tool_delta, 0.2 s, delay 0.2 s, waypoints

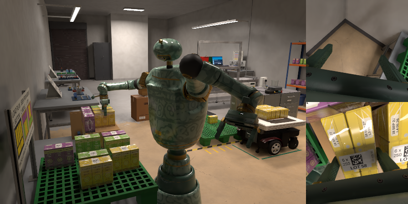R -397 492 1792, -1 100 0, -37 -1 93, 81. L 296 324 798, -51 66 -55, -73 0 68, 110. Base. Camera 838, 0 22 98, 100 0 0

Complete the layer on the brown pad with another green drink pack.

R499502500501500500500 L500500500 B500500501
